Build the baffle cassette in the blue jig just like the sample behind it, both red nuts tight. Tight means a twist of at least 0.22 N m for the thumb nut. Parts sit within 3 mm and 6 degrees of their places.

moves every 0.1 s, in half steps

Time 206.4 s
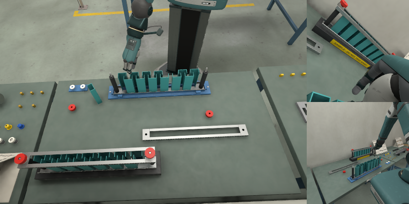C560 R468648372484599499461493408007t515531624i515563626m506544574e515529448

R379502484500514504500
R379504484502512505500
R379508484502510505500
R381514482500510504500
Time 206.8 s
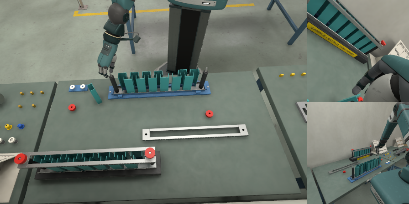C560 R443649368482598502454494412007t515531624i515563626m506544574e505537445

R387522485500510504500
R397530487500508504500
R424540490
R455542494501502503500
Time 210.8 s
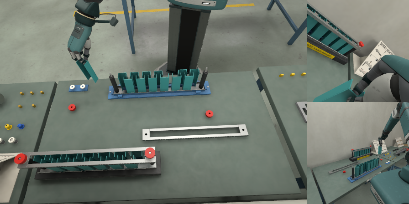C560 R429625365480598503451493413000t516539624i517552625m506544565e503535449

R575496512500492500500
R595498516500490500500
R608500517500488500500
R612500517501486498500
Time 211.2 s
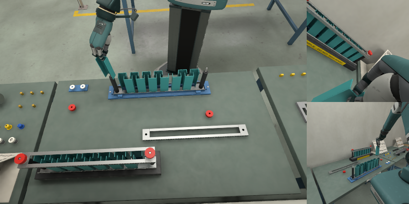C560 R450625369480598501458492409000t516539624i517552625m506545564e512527454

R617500517501484498500
R619500518501484498500
R619500518501482498500
R617500517501482498500
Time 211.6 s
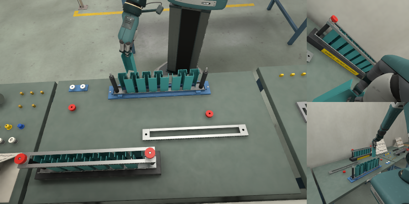C560 R473625373480598499469492405000t516539624i517552625m506545564e523520460

R617500515501482498500
R619500516501480498500
R617498515501478498500
R615500516501478498500
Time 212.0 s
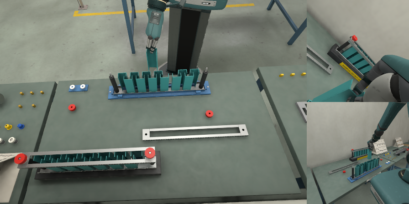C560 R496625377480598496483492402000t516539624i517552625m506545564e532515467

R600500514501480498500
R582500511501484498500
R559506505501488498500
R540514502501492498500
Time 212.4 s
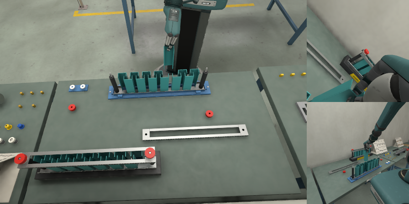C560 R511625379481598494493492400000t516539624i517552625m506545564e537514472

R524536499
R513558499
R507580499
R503590499
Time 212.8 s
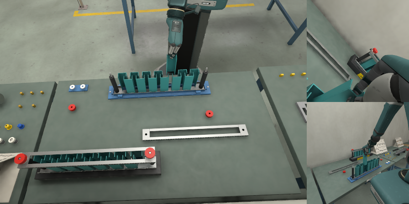C560 R513639379482598494495493400000t516539624i517552625m506545564e535516464

R502594501
R500590500
R500574500
R500554500
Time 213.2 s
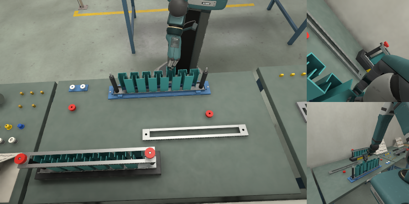C560 R513655379482598494495493400000t516539624i517552625m506545564e531524448

R502530501
hold
hold
hold
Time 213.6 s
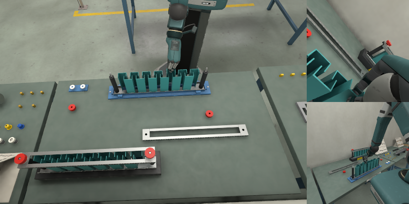C560 R513658379482598494495493400000t516539624i517552625m506545564e530527445

R498500499
R496504498
R498510499
R500516500
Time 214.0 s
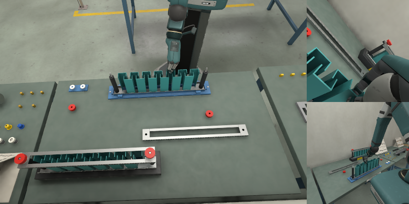C560 R513659379482598494494493400000t516539624i517552625m506545564e529527444

R501518503
R502518505
R502516512
R500512515
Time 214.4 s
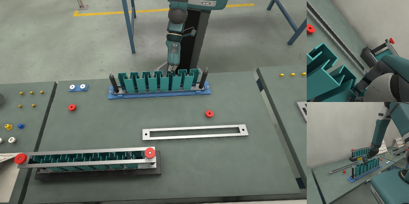C560 R513663380482598494494493400000t516539624i517552625m506545564e529530441

R500506511
hold
hold
hold
R498500504t501504499i500497499
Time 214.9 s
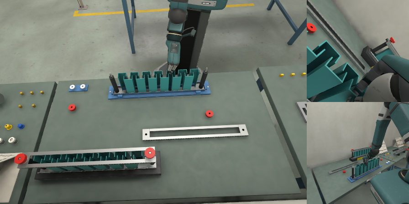C560 R513664381482598494494493400000t516539624i517552625m506545564e528530441

R500500506t500501500i500499500
Rt500498500i500502500
Rt500496500i500504500
Rt501495500i500505500
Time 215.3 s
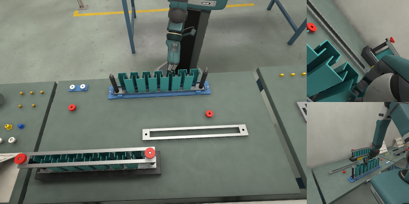C560 R513664382481598494494493400000t515537624i517554625m506545564e528530441

Rt500497500
Ri499504500m500500502
Ri499503500m500501504
R500494500m500499507
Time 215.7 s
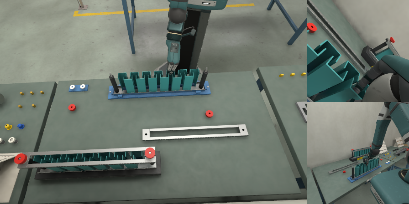C560 R513664382481598494494493400003t516534624i516559625m506545566e528530441

R500478500m500500504
R499460502t500499500
R499444502m500500502
R500436500m500500502
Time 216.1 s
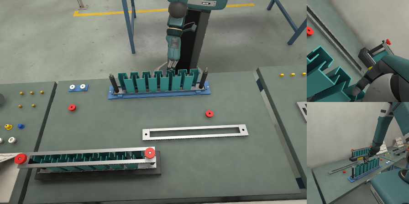C560 R513656382481598494494493400004t515533624i516560626m506545570e530525447

R500442500m500500502
R500456500m500500502
R500478500
R500492500
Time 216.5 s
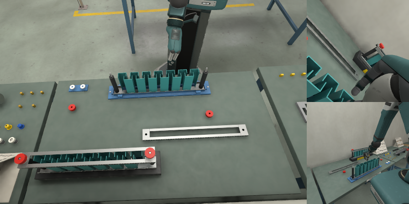C560 R513647382481598494494493400004t515533624i516560626m506544573e532520456

Rm500499501
hold
Ri499501500
Rt499494501i500509501m499500505
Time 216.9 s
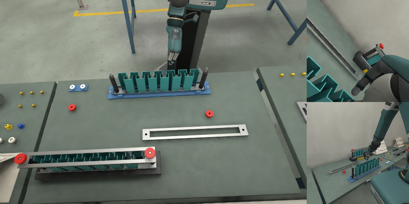C560 R513647382481598494494493400004t515533624i516560626m507543574e533520456

Rt499480503i500522503m499504523
Rt500465501i503532502m498526544
Rt501463498i507534498m499556544
Rt501473496i507525496m499558527
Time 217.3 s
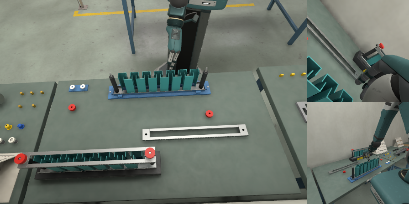C560 R513647382481598494494493400062t515502626i518592628m504566618e533520456

Ri506514497m503534509
Rm502516500
hold
Rt500499500
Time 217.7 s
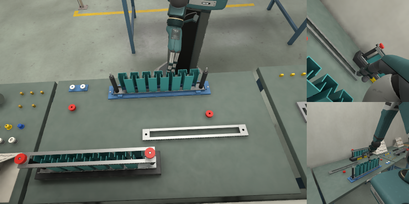C560 R513647382481598494494493400096t515489623i524605625m506605626e533520456

hold
hold
R509500473500498500500t500506502i500497501m500497500
R520500443501494498500t500511502i500488501m500488500
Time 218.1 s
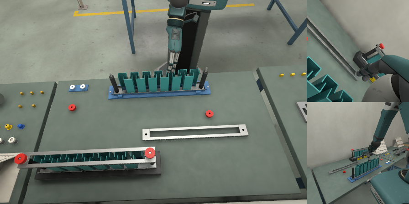C560 R514647381482598494495493400096t515489623i524604625m506606626e533520455

R530504415502494494500t500511501
R538506399503494493500t500511500i500491499m500489500
R541508392503494493500t500509499i500492499m500490500
R543510392502494494500t500503500i500497500m500495500
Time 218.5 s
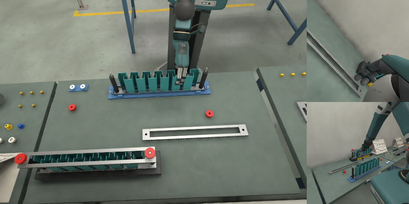C560 R521648361486599496499496400072t516503625i524590625m506591626e534526444

R542516390502494494500t500504500i500496500m500495500
R544522391502496494500t500504500m500499500
R543532394500498494500t500513500i500494500m500495499
R541540398500498494500t500503500i500498500m500498500
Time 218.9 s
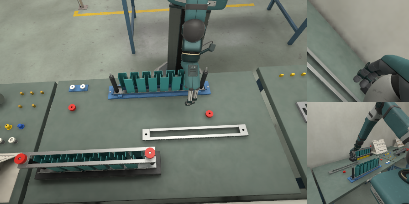C560 R529653339490599498502498400062t516509625i524586625m506587625e536538431

R539552403502498494500t500498500i500501500m500499500
R534564410i500502500
R529580426500500496500
R522592442499500497500
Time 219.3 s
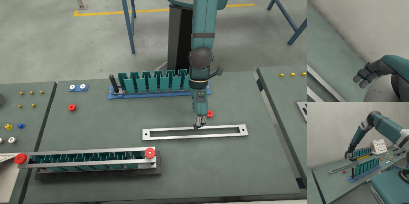C560 R536666321493600500503500400063t515508625i524586626m506586625e539556417

R514586467
R506568485
R502538494
hold
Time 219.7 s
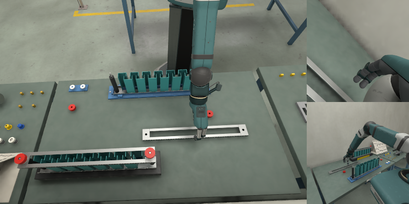C560 R538680316494600500503500400063t515508625i524586626m506586625e539569412

hold
hold
R499516502
R499534502
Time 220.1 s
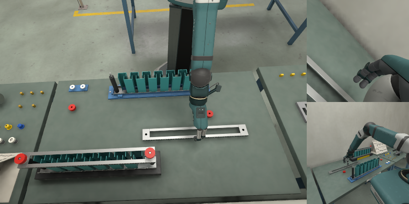C560 R538682316494600500503500400063t515508625i524586626m506586625e539570411

R500546500
R501544498
R500540500
R500534500
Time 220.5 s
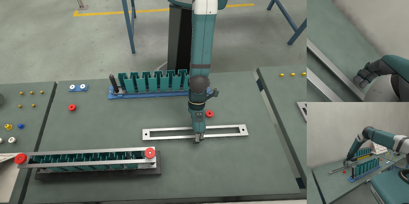C560 R538690316494600500503500400063t515508625i524586626m506586625e539577409

R500520500
hold
hold
Rt500504500i500495500m500495500
hold
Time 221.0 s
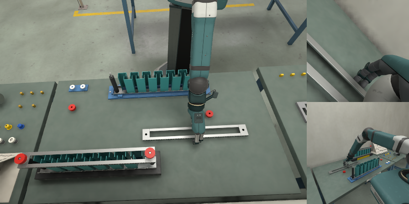C560 R538692316494600499503500400062t515508625i524585626m506585625e539579409

Rt500505500m500495500
Rt500504500i500495500m500495500
Rt500504500i500495500m500495500
Rt500504500i500495500m500495500
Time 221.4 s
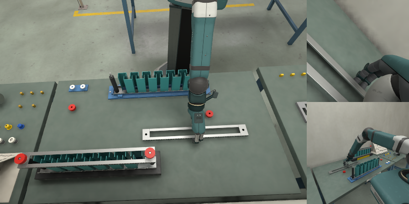C560 R538692316494600499503500400051t516513625i524579626m506579626e539579409

Rt499504500i500495500m501500500
Rt500504499i500498499m500498499
Rt500512498i499494499m500494498
Rt501519496i499490498m500489497
R499498502t501520497
R500490500t501521496i499488498m500487497
R500478500
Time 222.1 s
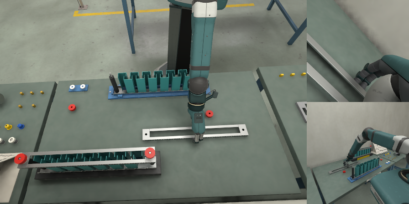C560 R538692317494600500503500400046t515516624i524578625m507578625e539578409

R498462499
R498448499i499489499m499488497
R500428500
R502414501
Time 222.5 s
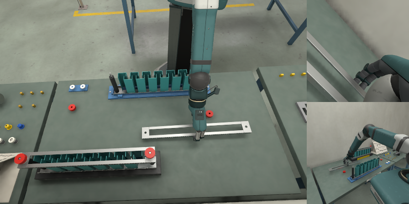C560 R538683316494600500503500400046t516516624i524577625m506577625e539571411

R500406500
R499406502
R500406500
R500406500
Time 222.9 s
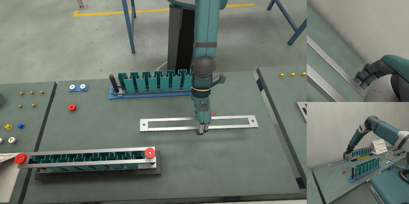C560 R538665316494600499503499400046t516516624i524577626m506577625e539559416

R499408502
R499412502
R500428500
R500446500
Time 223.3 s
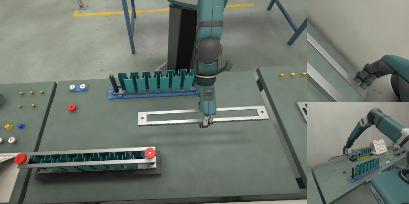C560 R538650316494600499503499400046t516516624i524577626m506577625e540550421

R500470500
hold
hold
hold
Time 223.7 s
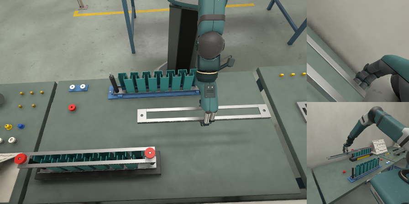C560 R538645316494600500503500400046t516516624i524577626m506577625e540548422

R499480502
R499468502
R499462502
R501466503
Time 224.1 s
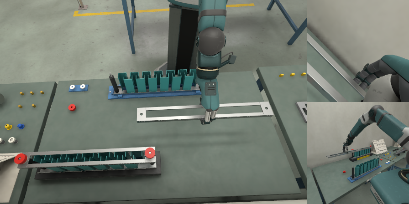C560 R538641316494600499503500400046t516516624i524577626m506577625e540546423

R502478501
R500488500
hold
hold
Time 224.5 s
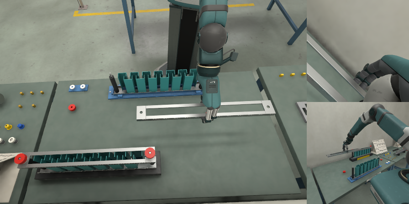C560 R538638316494600500503500400046t516516624i524577626m506577625e540545424

hold
hold
hold
R501494503
